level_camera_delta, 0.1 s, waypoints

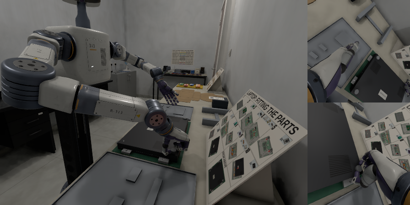R 89 363 500, 2 100 1, 85 -3 52, 14, tips 19 27 107, 17 66 108, 7 45 70, -10 41 63, -22 40 56. L 105 270 966, 1 50 -86, -70 -61 -37, 30, tips 56 -104 74, 27 -143 97, 4 -154 102, -18 -145 97, -40 -123 85. Base. Camera 380, 1 30 95, 100 -3 0

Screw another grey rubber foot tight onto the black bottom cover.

R500500500500500500497t486502500i513497500m500500499r500500499l500500499 L500500500500499500499t502501499i500501501m500501501r500501501l500500500 B500500500
